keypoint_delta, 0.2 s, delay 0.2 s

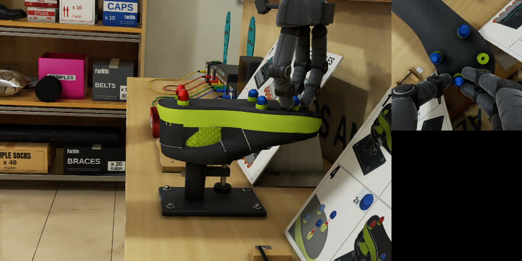R 172 151 825, 0 100 1, 62 -1 78, 15, tips 0 -20 177, 15 18 178, -15 18 178. Base. Camera 359, 2 26 97, 100 -7 0

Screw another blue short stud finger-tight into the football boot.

R502500500529499492474499506t500500500m500500500 B500500500
